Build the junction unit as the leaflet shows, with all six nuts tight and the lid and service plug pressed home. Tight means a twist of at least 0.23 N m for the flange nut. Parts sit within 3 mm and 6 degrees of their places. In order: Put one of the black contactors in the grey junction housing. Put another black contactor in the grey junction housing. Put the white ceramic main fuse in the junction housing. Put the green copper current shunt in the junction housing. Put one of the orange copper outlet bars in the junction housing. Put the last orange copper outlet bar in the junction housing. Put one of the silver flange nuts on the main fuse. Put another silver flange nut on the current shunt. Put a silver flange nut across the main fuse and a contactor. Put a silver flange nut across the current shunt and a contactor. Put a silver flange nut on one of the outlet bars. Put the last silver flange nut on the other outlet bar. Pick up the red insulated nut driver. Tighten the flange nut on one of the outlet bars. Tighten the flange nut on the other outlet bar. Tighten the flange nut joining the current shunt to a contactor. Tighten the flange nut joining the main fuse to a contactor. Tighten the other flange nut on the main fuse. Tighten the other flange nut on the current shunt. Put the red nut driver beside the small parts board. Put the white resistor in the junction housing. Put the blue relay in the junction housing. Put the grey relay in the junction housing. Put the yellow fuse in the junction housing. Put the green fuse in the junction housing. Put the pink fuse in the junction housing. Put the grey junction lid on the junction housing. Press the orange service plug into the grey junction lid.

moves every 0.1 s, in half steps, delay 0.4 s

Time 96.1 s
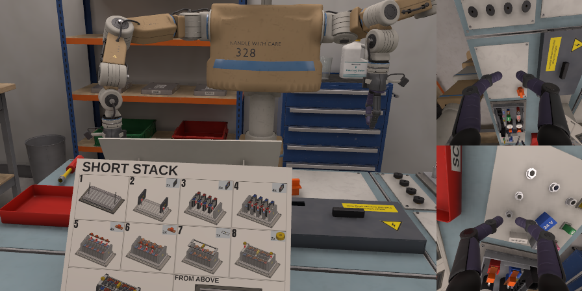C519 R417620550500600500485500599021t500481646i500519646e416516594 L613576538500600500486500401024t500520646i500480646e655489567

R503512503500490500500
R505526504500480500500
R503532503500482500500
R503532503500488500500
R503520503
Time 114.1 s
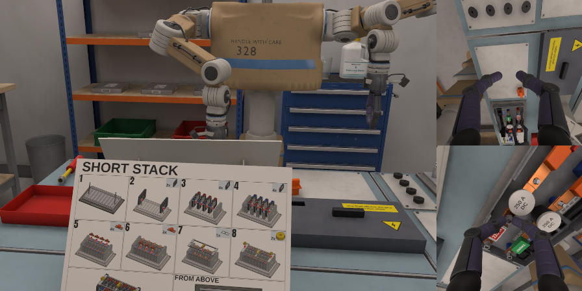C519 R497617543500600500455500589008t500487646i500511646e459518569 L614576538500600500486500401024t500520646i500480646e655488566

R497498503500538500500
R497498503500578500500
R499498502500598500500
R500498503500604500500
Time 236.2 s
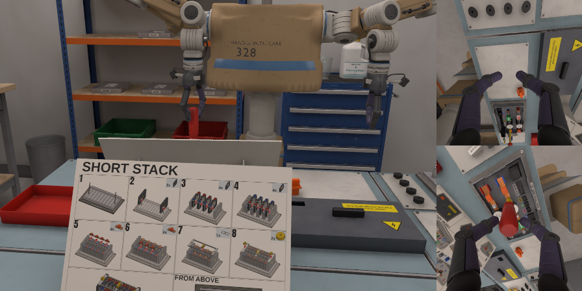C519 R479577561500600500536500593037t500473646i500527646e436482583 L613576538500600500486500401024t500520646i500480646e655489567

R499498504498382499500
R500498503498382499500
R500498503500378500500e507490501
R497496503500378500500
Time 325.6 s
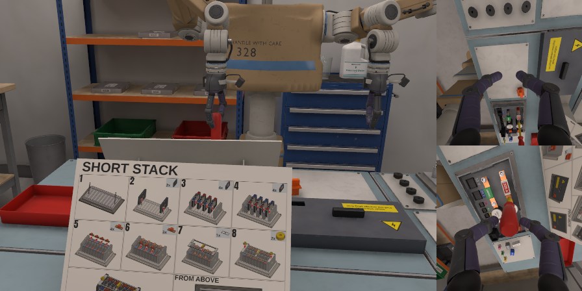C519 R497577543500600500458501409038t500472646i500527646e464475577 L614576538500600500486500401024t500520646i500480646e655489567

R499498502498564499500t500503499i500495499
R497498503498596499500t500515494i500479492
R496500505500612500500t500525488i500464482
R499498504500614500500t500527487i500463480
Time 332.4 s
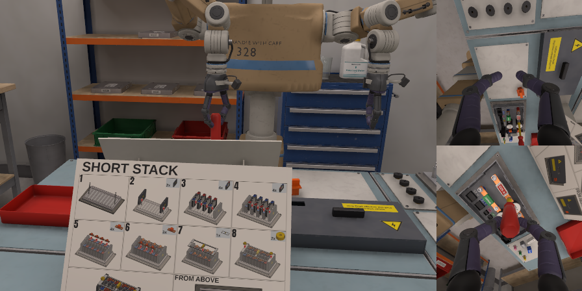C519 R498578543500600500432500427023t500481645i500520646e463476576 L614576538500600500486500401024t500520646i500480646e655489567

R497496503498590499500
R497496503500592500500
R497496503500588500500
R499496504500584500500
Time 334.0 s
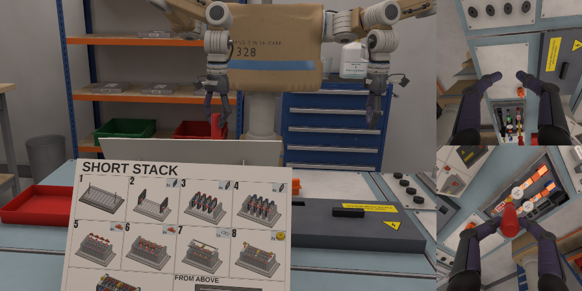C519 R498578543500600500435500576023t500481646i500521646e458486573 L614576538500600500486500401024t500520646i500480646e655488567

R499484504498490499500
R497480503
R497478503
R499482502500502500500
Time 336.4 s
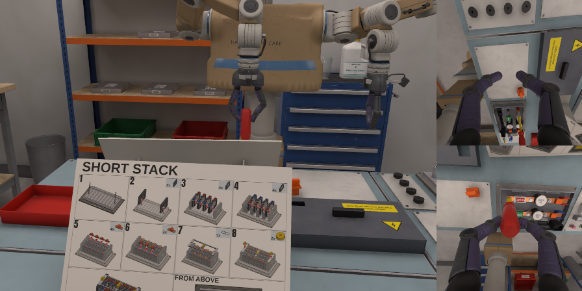C519 R520573541499600500400499510023t500481645i500520646e480481573 L614576538500600500486500401024t500520646i500480646e655488567

hold
hold
hold
hold
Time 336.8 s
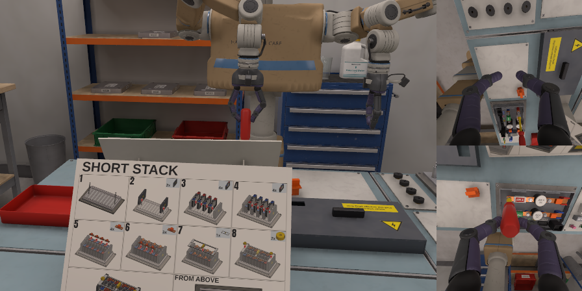C519 R520573541499600500401499510023t500481645i500520646e480481573 L614576538500600500486500401024t500520646i500480646e655488567

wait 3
R499498504
R501498506
hold
hold
R497498503
R497502503
R497504503
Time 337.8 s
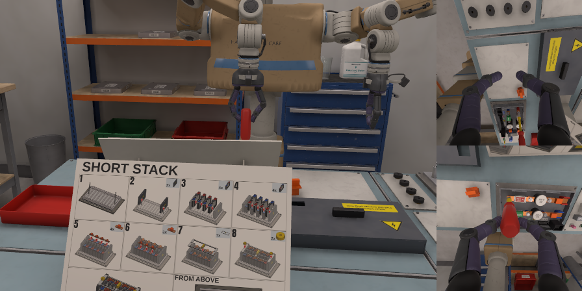C519 R520573541499600500401499510023t500481645i500520646e480481573 L614576538500600500486500401024t500520646i500480646e655488567

R497506503
Rt500530485i500456473
hold
hold
R497500503500506500500t500516494i500475490
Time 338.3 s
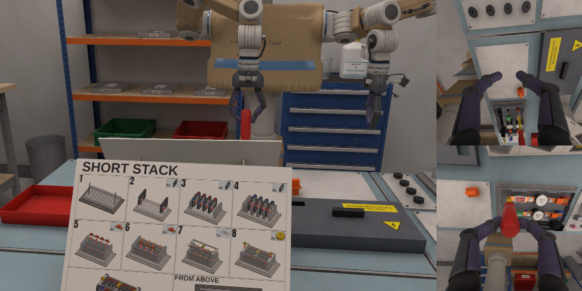C519 R520574541499600500401499510023t500481645i500520646e480482573 L614576538500600500486500401024t500520646i500480646e655488567

R496502502500518500500t500501500i500499500
R496504502500556500500t500501500
R497502503500594500500
R497500503500610500500t500502499
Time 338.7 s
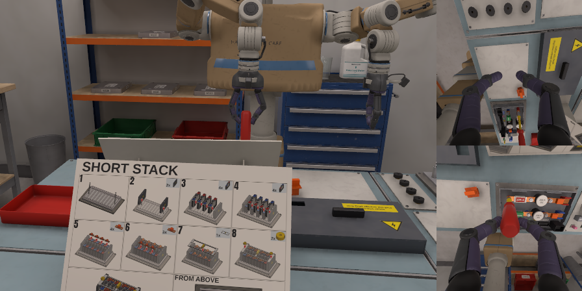C519 R520575541499600500401499510023t500481646i500520646e480482573 L614576538500600500486500401024t500520646i500480646e655488567

R497500503500616500500
R497498503500614500500e498514496
R496498505500616500500t500503499i500496499e500500500
R496498505500616500500i500494498
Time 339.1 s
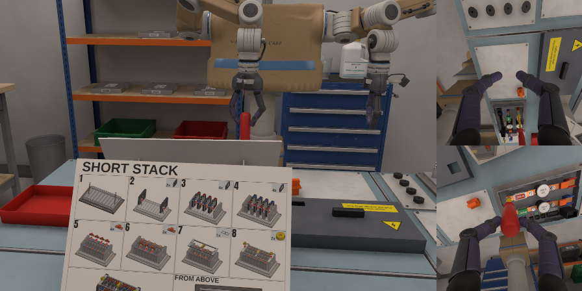C519 R520576541499600501412499548027t500480646i500523647e479485572 L614576538500600500486500401024t500520646i500480646e655488567

R497498503500616500500t500507498i500488497e500502500
R497498503500616500500t500511496i500483494e502498501
R498498506500616500500t500512496i500482494e500502500
R498498506500616500500i500484495e500502500
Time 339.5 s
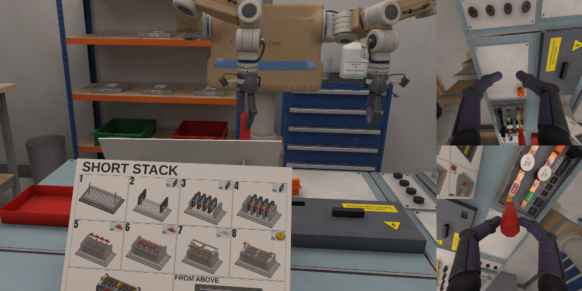C519 R520576541500600501490499599027t500479646i500523647e477489570 L614576538500600500486500401024t500520646i500480646e655488567

R497498503500614500500t500510497i500486495e503502500
R497498503500614500500t500509497i500486496e501504498
R498498506500612500500i500487496e503500500
R498498506500614500500t500508497i500488496
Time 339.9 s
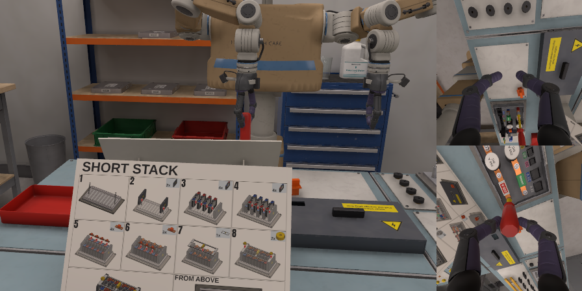C519 R520576541501600501569499572025t500480646i500521646e477488570 L614576538500600500486500401024t500520646i500480646e655489567

R499498504500614500500i500489497e503504500
R497498503500616500500t500507498e506496502
R499498504500616500500t500508498e504498501
R499498504498616499500i500488496e504502498
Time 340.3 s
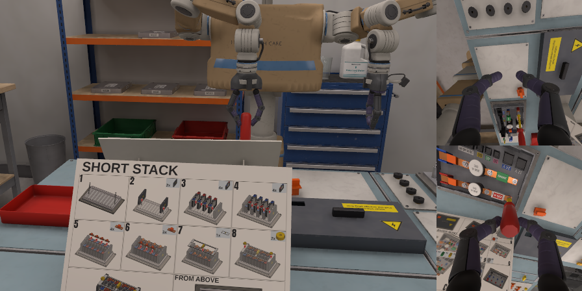C519 R519576541501600500600499495025t500480646i500521646e476489570 L614576538500600500486500401024t500520646i500480646e655489567

R499498504500608500500
R497498503500566500500t500507498i500490497
R497498503500524500500t500506498i500491498
Ri500492498
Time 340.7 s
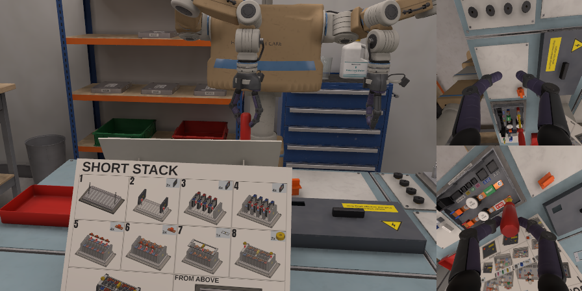C519 R520576541500600499561499421025t500480646i500521647e477488570 L614576538500600500486500401024t500520646i500480646e655488567

Rt500505498i500493498
Rt500504499i500495499
Rt500501500i500498500
Rt500499500i500501500
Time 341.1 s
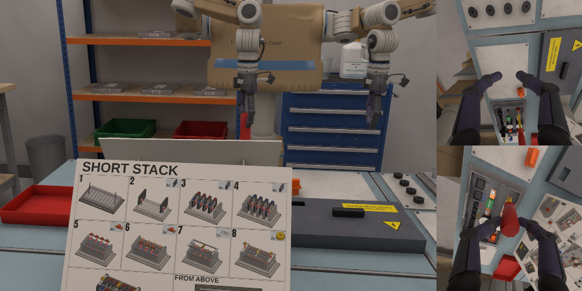C519 R520576541500600499525499403025t500480646i500522647e477490570 L614576538500600500486500401024t500520646i500480646e655488567

Rt500497500i500503500
Rt500495500i500505500
Rt500493500i500506500
Rt500495500i500503500
Rt500498500
hold
R497496503500486500500
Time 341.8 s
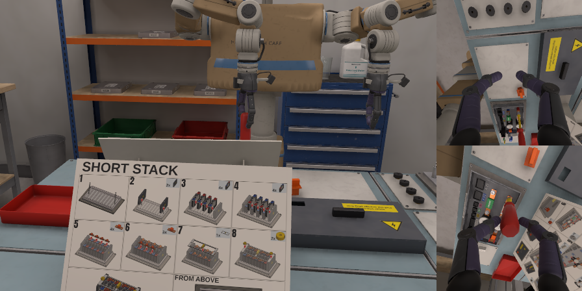C519 R520576541500600499525499403036t500474646i500526647e477490570 L614576538500600500486500401024t500520646i500480646e655488567

R497496503500466500500
R497498503500432500500e508484506
R499498502500402500500
R499496502500390500500
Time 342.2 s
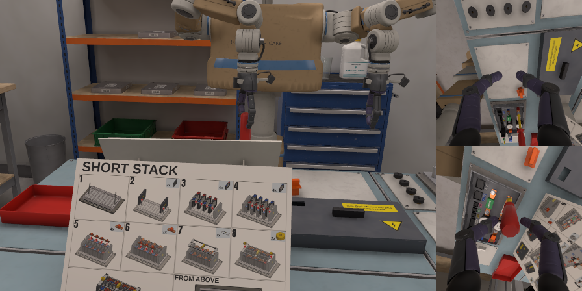C519 R520576541500600500529500404039t500472646i500528647e477490570 L614576538500600500486500401024t500520646i500480646e655488567

R497496503500390500500
R497498503502386501500e517476511
R497498503502386501500
R497496503500386500500
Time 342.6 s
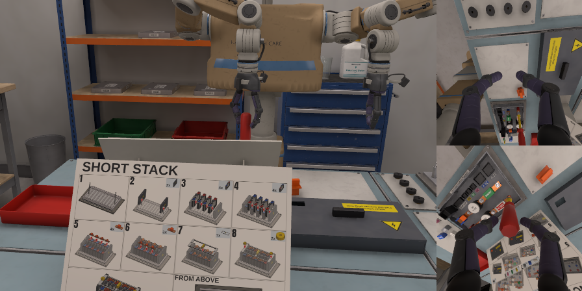C519 R520576541500600500574500433039t500472646i500528647e478487571 L614576538500600500486500401024t500520646i500480646e655489567

R497496503500388500500
R497498503500386500500e509494505
R497498503500388500500e503502500
R497498503500388500500e501504498
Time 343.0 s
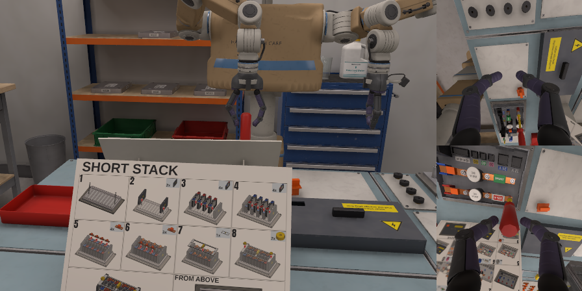C519 R520576541500600500598500521039t500472646i500528647e481481574 L614576538500600500486500401024t500520646i500480646e655488567

R497498503500386500500e501504498
R497498503500388500500e503502500
R497496503500388500500e503502500
R499496504500386500500e503502500
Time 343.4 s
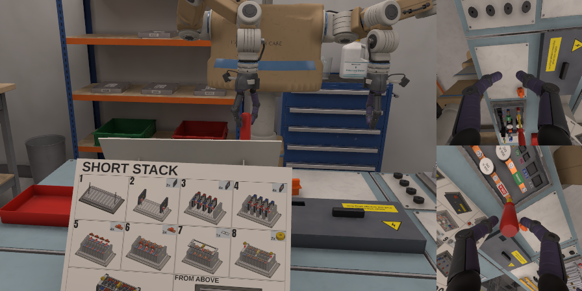C519 R520576541500600500549500587039t500472646i500528647e482480574 L614576538500600500486500401024t500520646i500480646e655488567

R497498503500386500500e501504498
R497498503500386500500e501504498
R497498503500390500500e503502500
R497498503500388500500e503502500
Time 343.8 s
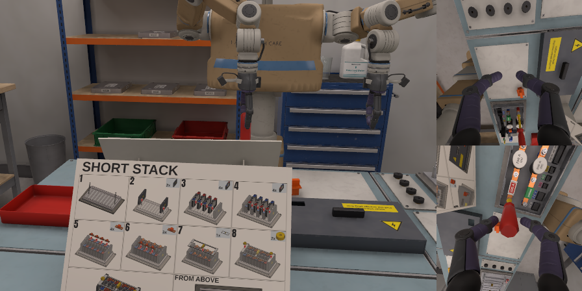C519 R520576541500600500478500598039t500472646i500528647e481479574 L614576538500600500486500401024t500520646i500480646e655489567

R497496503500388500500e503502500
R497496503500386500500e501504498
R497498503500386500500e501504498
R497498503500386500500e504504498
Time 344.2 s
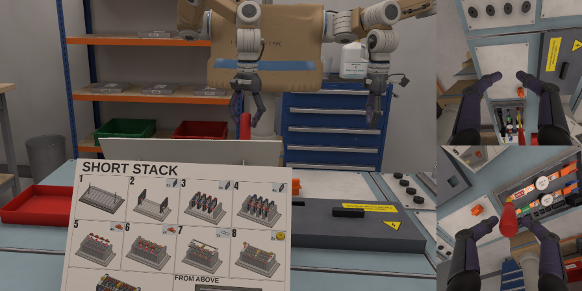C519 R520576541500600500408500539039t500472646i500528647e481479574 L614576538500600500486500401024t500520646i500480646e655489567

R500498503500386500500
R500498503500388500500
R497498503500394500500
R497496503501432498500
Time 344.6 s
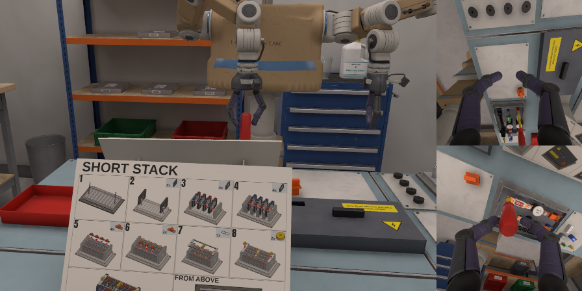C519 R520576541500600500410500457039t500472646i500528647e481479574 L614576538500600500486500401024t500520646i500480646e655489567

hold
R496498502
hold
hold
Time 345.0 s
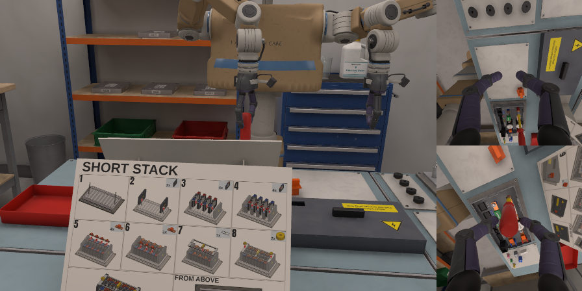C519 R520576541500600500459500409039t500472646i500528647e484476576 L614576538500600500486500401024t500520646i500480646e655489567

hold
Rt500506500i500494500
hold
R497496503499510502500t500506500i500494500
R497496503499528502500t500504499i500494498
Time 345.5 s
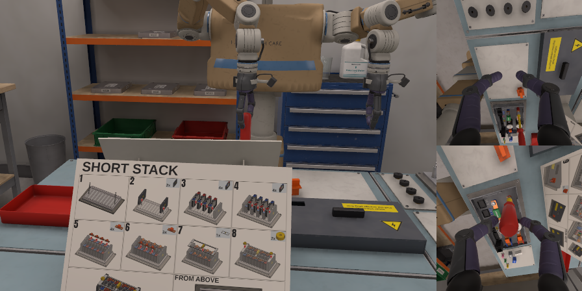C519 R520576541500600501460501408039t500472646i500528647e484476576 L614576538500600500486500401024t500520646i500480646e655489567

R499498504498564499500t500511497i500484495
R499498504498596499500t500513495i500481493
R497498503500610500500t500512496i500484495
R497498503500614500500t500510496i500486495
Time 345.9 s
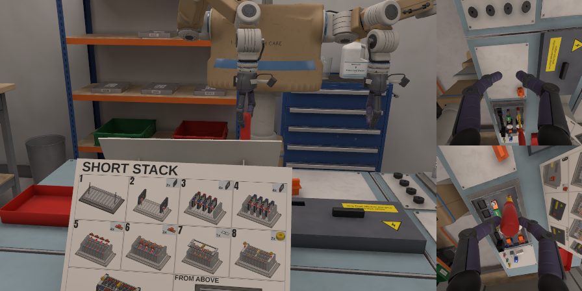C519 R520576541499600500452500412028t500478646i500522647e484477576 L614576538500600500486500401024t500520646i500480646e655489567

R500498503500614500500t500508497i500488496
R499498504500616500500t500507498i500489497
R497498503500614500500i500490497
R497498503500614500500
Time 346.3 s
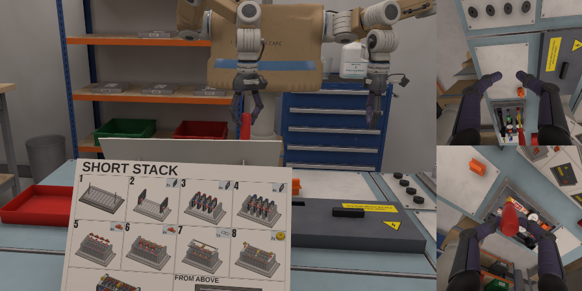C519 R520576541500600500405500470024t500480646i500521646e480481574 L614576538500600500486500401024t500520646i500480646e655489567

R499498504500614500500
R497498503500614500500t500507498i500491497e499518494
R497498503500612500500e503510497
R497498503499614502500t500506498i500492498e506504499
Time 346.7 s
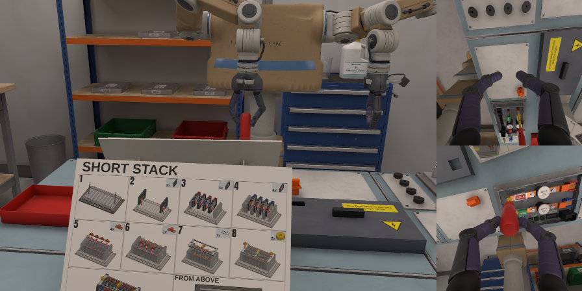C519 R520576541500600500415500552025t500479646i500521646e478486571 L614576538500600500486500401024t500520646i500480646e655489567

R499498504500616500500e507498501
R499498504500612500500
R497498503500612500500e504504498
R497498503500614500500e504498501
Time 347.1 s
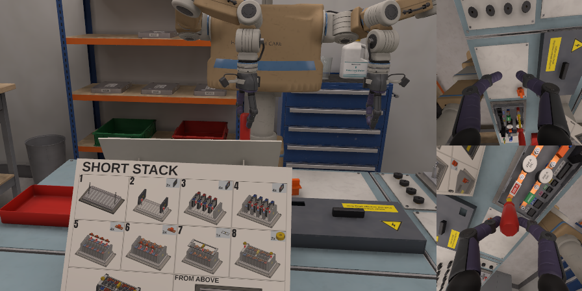C519 R520576541500600500484500599025t500479646i500521646e477489570 L614576538500600500486500401024t500520646i500480646e655489567

R497498503500612500500e504500501
R499498504500612500500e503504500
R497498503500612500500e503502500
R497498503500614500500e503502500
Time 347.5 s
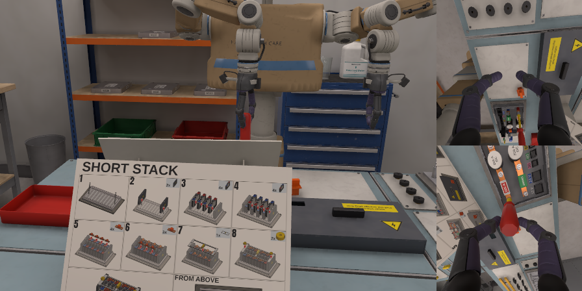C519 R520576541500600500563500577025t500479646i500521647e478488570 L614576538500600500486500401024t500520646i500480646e655488567

R497498503500612500500e503502500
R497498503500614500500e503502500
R497498503500616500500e503502500
R497498503500614500500e503502500
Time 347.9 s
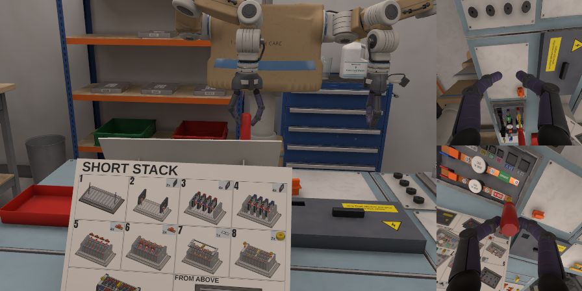C519 R520576541500600500600500504025t500479646i500521647e478488570 L614576538500600500486500401024t500520646i500480646e655489567

R499498504500614500500
R499498504500604500500e498514496
R496498505500566500500
R497498503
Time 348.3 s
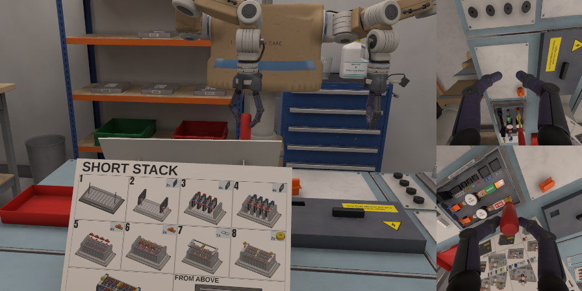C519 R520576541500600501568500427025t500479646i500521647e478488570 L614576538500600500486500401024t500520646i500480646e655489567

hold
hold
Rt500504499i500494499
Rt500501500i500498500
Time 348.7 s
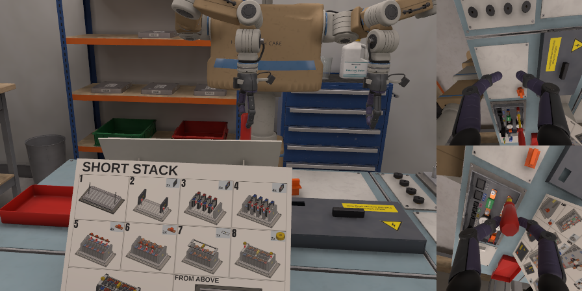C519 R520576541500600500525500403025t500479646i500521647e477490570 L614576538500600500486500401024t500520646i500480646e655489567

Rt500499500i500501500
Rt500497500i500503500
Rt500495500i500505500
Rt500494500i500506500
Rt500496500i500503500
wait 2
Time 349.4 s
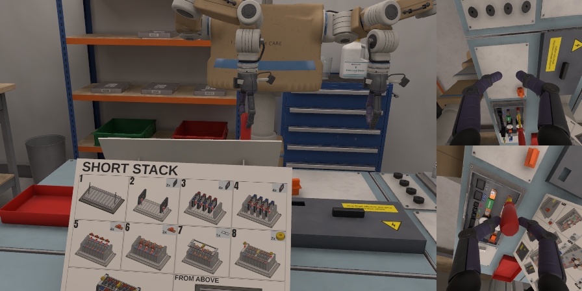C519 R520576541500600500525500403031t500476646i500524647e477490570 L614576538500600500486500401024t500520646i500480646e655489567

R497498503500486500500
R497498503500464500500
R497498503498432499500
R499496504498404499500
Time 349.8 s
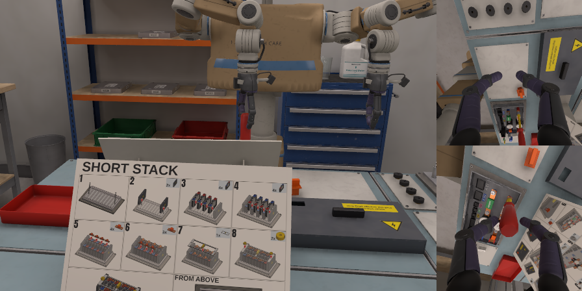C519 R520577541500600500525500403038t500472646i500527647e477490570 L614576538500600500486500401024t500520646i500480646e655489567

R496496505500392500500
R497498503500388500500e515476510
R497498503500388500500
R497496503500386500500
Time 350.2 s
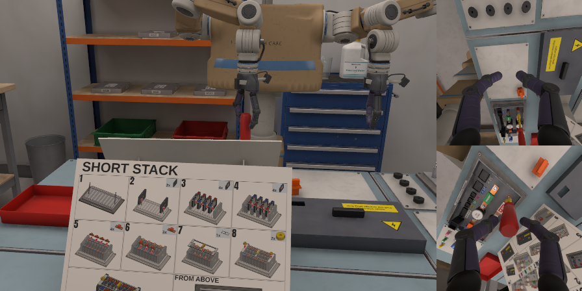C519 R520577541500600500566500425038t500472646i500527647e477488571 L614576538500600500486500401024t500520646i500480646e655489567

R497496503500388500500
R497496503500388500500
R497498503500390500500
R497498503498388499500e506496502
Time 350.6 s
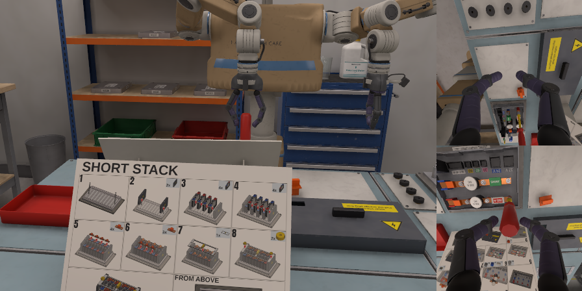C519 R520577541500600500600500500038t500472646i500527647e480483573 L614576538500600500486500401024t500520646i500480646e655489567

R499498504500388500500e498504499
R497496503500386500500
R499498502500388500500e504504498
R497498503500388500500e500508497
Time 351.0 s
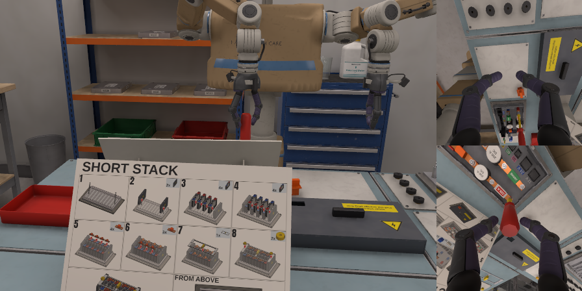C519 R520577541500600500567500574038t500472646i500527647e482480574 L614576538500600500486500401024t500520646i500480646e655489567

R497498503500388500500
R499498504500386500500e504500501
R497496503500388500500e498508496
R497498503500388500500e498508496
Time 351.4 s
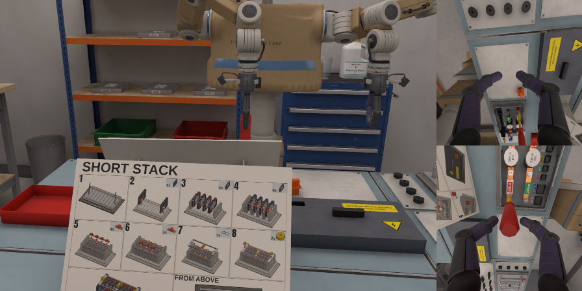C519 R520577541500600500490500599038t500472646i500527647e481480574 L614576538500600500486500401024t500520646i500480646e655489567

R497498503500388500500
R499498504500388500500e504500501
R497496503500386500500e500506497
R497496503500388500500e498508496
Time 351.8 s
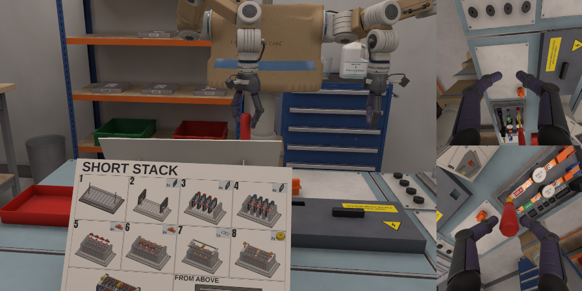C519 R520577541500600500418500558038t500472646i500527647e481480574 L614576538500600500486500401024t500520646i500480646e655489567

R497498503500388500500
R497498503500386500500e503502500
R497496503500386500500
R497498503501396498500
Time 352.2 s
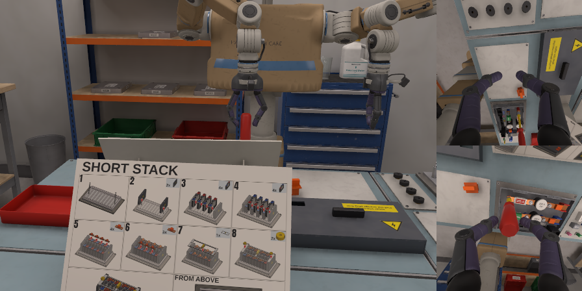C519 R520576541499600500402499478038t500472646i500527647e482480574 L614576538500600500486500401024t500520646i500480646e655489567

R497498503500434500500
R497498503500478500500
hold
hold
